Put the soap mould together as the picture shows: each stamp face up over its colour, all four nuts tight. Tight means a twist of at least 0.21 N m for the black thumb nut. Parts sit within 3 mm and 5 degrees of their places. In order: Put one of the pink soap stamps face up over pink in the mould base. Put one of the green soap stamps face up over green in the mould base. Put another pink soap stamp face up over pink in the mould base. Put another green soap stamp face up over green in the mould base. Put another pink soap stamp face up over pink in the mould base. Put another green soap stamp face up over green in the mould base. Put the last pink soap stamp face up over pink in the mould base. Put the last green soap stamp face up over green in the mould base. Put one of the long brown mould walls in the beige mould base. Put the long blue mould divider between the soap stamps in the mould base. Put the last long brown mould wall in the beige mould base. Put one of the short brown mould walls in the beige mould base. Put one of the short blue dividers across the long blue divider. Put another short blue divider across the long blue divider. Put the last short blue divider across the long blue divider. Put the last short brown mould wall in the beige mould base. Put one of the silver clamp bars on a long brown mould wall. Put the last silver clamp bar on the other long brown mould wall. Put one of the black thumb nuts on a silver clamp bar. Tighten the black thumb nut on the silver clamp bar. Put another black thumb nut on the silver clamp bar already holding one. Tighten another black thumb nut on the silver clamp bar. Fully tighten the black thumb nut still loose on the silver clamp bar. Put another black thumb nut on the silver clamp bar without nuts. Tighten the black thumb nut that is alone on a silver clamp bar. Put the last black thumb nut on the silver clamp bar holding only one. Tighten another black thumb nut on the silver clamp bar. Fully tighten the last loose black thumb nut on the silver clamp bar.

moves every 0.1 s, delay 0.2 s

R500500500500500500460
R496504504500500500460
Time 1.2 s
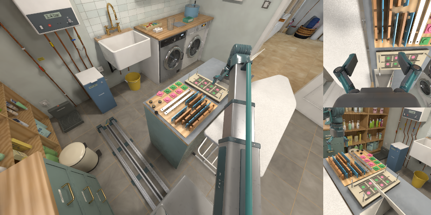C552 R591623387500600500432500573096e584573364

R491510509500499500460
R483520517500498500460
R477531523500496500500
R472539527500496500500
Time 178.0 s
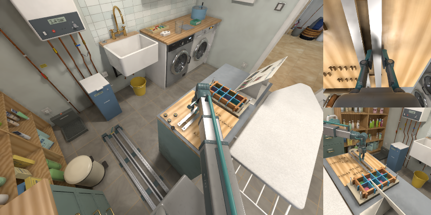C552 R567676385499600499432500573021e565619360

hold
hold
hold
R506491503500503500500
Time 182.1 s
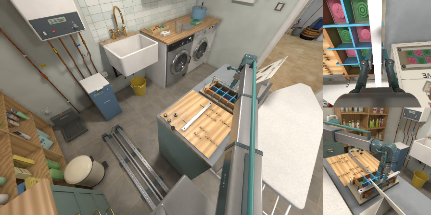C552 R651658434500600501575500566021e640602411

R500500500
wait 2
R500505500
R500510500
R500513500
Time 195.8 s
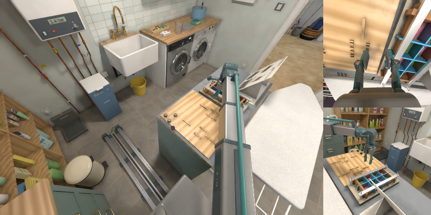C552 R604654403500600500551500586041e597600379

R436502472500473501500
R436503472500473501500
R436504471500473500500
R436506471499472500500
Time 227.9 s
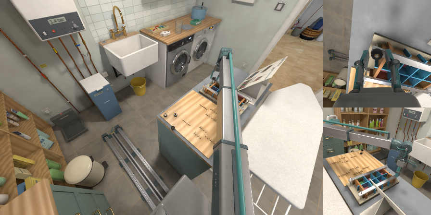C552 R623661466500600500590500456041e616605442

R500500500500531500500
R500500500500548500500
R500500500499560500500
R500500500499564500500
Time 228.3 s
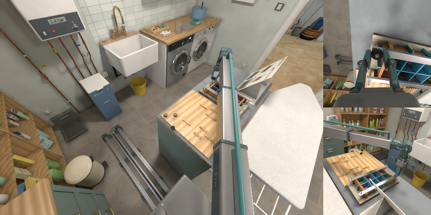C552 R623661466499600500579501438029e616605442

R500500500499565500500
R500500500499566500500
R500500500499566500500
R500500500499566500500
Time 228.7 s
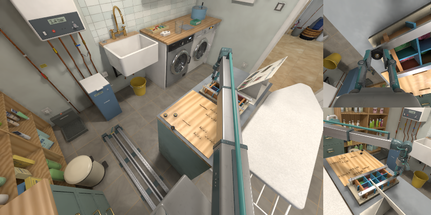C552 R623661466499600500515501401029e616605442

R500500499499566500500
R500500499499566500500
R500500499499566500500
R500500499499566501500
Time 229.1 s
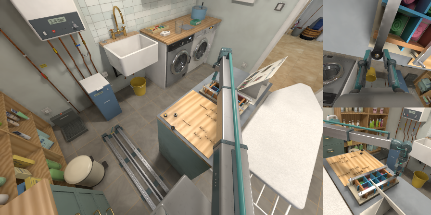C552 R623661466500600501449501414029e616605442

R500500499499566501500
R500500499499565501500
R500500499499565501500
R500500499500566501500
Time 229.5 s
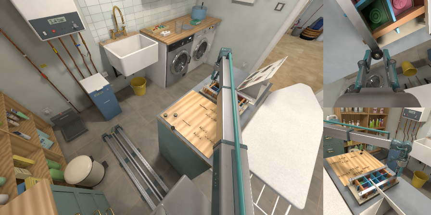C552 R623661466501600501403501475029e616605442

R500500499500566501500
R500500499500566501500
R500500499500566501500
R500500499500566501500
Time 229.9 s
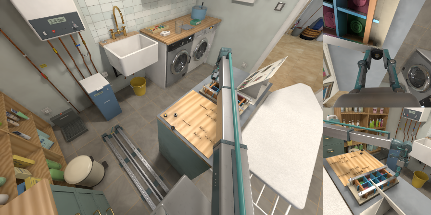C552 R623661466501600500419501559029e616605442

R500500499500566501500
R500500499500566501500
R500500499501566500500
R500500499500566500500
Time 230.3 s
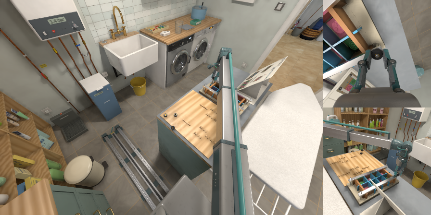C552 R623661466500600499484501599029e616605442

R500500499500565500500
R500500500500565500500
R500500500500566500500
R500500500500566500500
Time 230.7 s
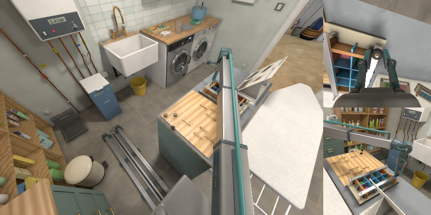C552 R623661466500600500558501581029e616606442

R500500500500566500500
R500500500500562500500
R500500500500544500500
R500500500500523500500
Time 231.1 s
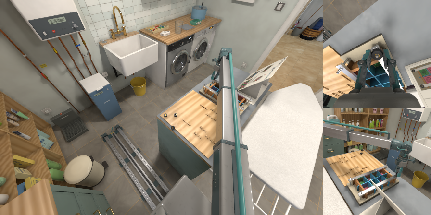C552 R623661466499600500599501517029e616606442

hold
hold
hold
R500500500500500500515
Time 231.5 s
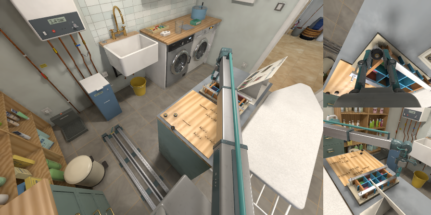C552 R623661466499600500599501488029e616606442

R500500500500500500513
hold
hold
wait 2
R500498500
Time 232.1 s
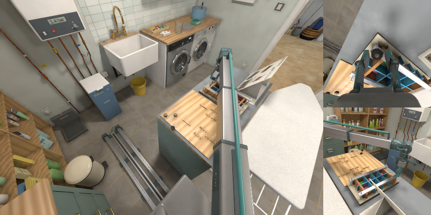C552 R623661466499600500599501487042e616606442

R500488500
R497477498500498500500
R484472487500490500500
R468475474500480500500
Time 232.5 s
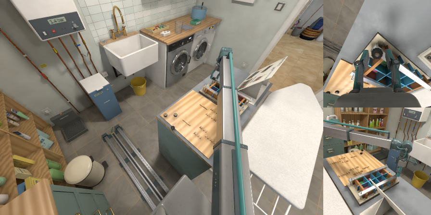C552 R623659466499600500599501487042e616605442

R453483463500471500500
R447489458500467500500
R444495456500466500500
R445499455500465500500
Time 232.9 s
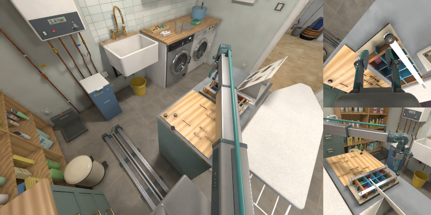C552 R612651457500600500599500511042e608597435

R444501455500465500500
R444502456500465500500
R444502456500465500500
R445503456500465500500
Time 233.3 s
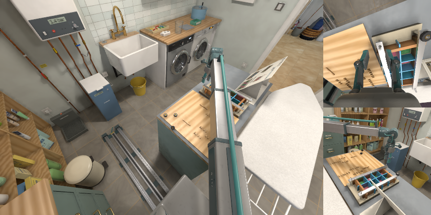C552 R593651442500600500586500551042e591596419

R444504456499465500500
R444506456499465500500
R444507456499465500500
R445507456500465501500
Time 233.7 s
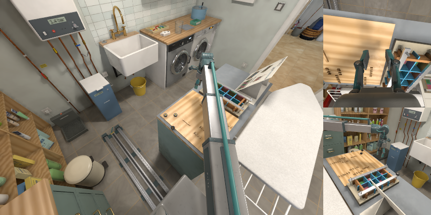C552 R573652427500600500558500582042e573597404

R445508456500465501500
R445509456500465501500
R444510456500466500500
R445511456500466500500
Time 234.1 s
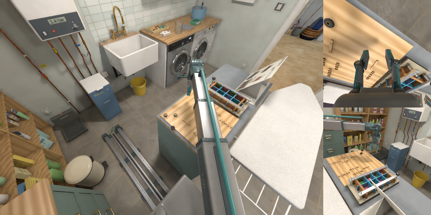C552 R554654412500600500519500598042e556600389

R445513456500466500500
R446515457499466500500
R446517457499466501500
R447518459499467501500
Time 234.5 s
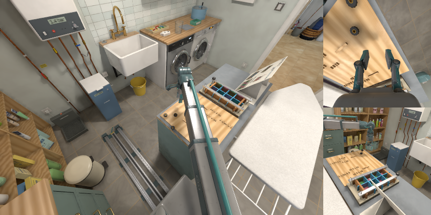C552 R535658397500600501478499598042e539603373

R452520462500470501500
R460522468500475500500
R472523477500482500500
R482522485500488500500
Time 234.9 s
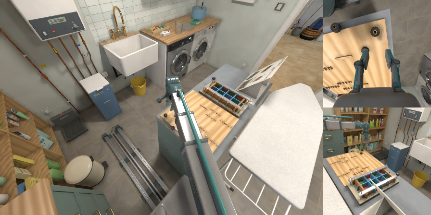C552 R519664384500600500446500584042e524608360

R491515493
R496508497
hold
hold
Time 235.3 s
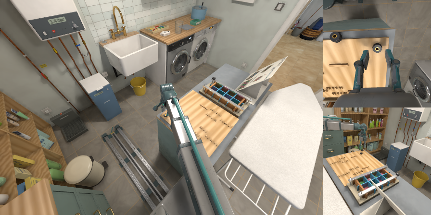C552 R511672378500600500432500573042e517615353

hold
R501508501
R502516502
R501521502
R501518501
